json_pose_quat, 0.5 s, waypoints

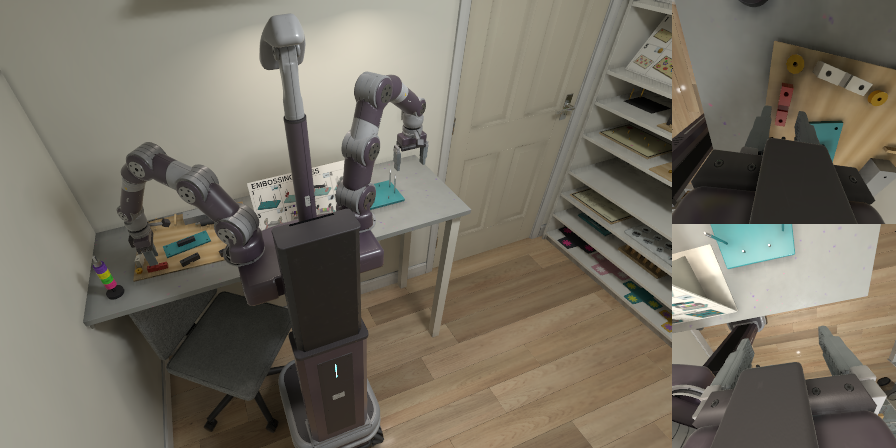R 231 -470 275, 0 0 -100, 0 -100 0, 94. L 330 512 66, 0 0 -100, 100 -4 0, 36. Base. Camera -912 182 1094, 73 -22 -65, -33 -94 -5
{"right": {"position": [0.231, -0.470, 0.275], "rotation": [0.000, 1.000, 0.000, -0.001], "gripper": 0.094}, "left": {"position": [0.330, 0.512, 0.066], "rotation": [0.003, -0.721, -0.693, 0.000], "gripper": 0.036}, "base": [0.000, 0.000, 0.000]}

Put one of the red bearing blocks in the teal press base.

{"right": {"position": [0.230, -0.470, 0.274], "rotation": [0.000, 1.000, 0.000, 0.000]}, "left": {"position": [0.329, 0.511, 0.028], "rotation": [0.000, -0.725, -0.689, -0.001]}}
